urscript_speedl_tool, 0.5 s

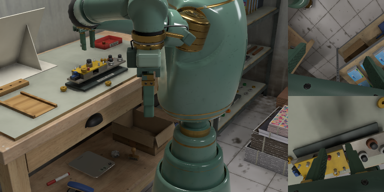R -242 499 1529, 0 100 -1, 67 1 74, 35. L 8 362 740, 0 100 0, -1 0 -100, 110. Base. Camera 638, 0 43 90, 100 1 0

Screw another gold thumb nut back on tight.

speedl(in_tool([0.063, 0.169, 0.090, 0.00, 0.01, -1.86]), a=5) # right
rq_move(173) # right
speedl(in_tool([0.000, 0.000, 0.000, 0.00, 0.00, 0.00]), a=5) # left
rq_move(0) # left
set_base([0.000, 0.000, 0.000])
